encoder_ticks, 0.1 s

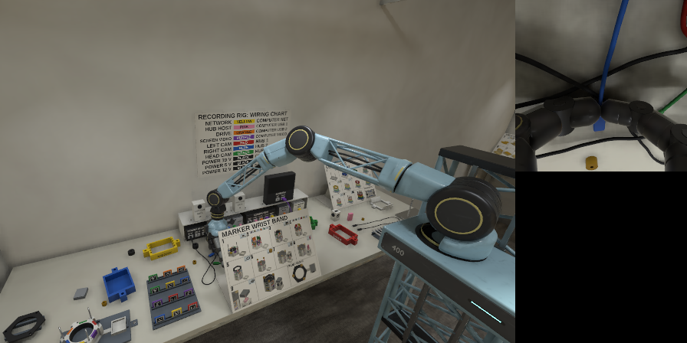R joints 74 81 30 63 -26 48 -152, 522 -660 810, 12 17 -98, -26 96 13, 0, tips 0 -13 158, 30 117 163, 0 9 161, -30 117 163. Torso joints 692. Base. Camera 783 259 1636, -42 -82 -39, -90 43 5
2886,2965,2385,2765,1748,2592,321,0,0,-13,158,30,117,163,0,9,161,-30,117,163,692,0,0,2048

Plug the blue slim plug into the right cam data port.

2888,2957,2386,2773,1749,2592,324,0,0,-9,156,30,109,169,0,3,157,-30,109,169,692,0,0,2048
